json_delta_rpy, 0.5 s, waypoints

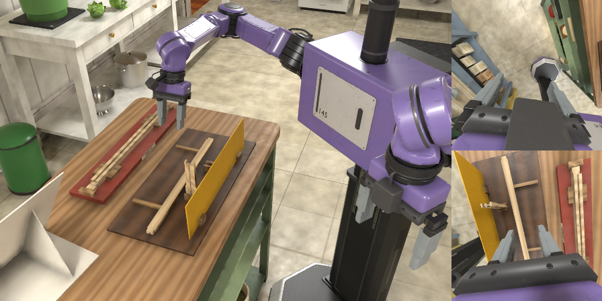R 454 -326 204, 19 14 -97, 61 -79 1, 48. L 423 407 403, 0 0 -100, 0 -100 0, 94. Base. Camera 854 673 899, -40 -69 -60, -86 51 -2

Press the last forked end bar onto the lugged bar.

{"right": {"position": {"x": 11.4, "y": 120.6, "z": -18.8}, "rotation": {"roll": 5.4, "pitch": -6.3, "yaw": 0.0}}, "left": {"position": {"x": 0.1, "y": 0.1, "z": -0.1}, "rotation": {"roll": -0.1, "pitch": 0.0, "yaw": 0.0}}}
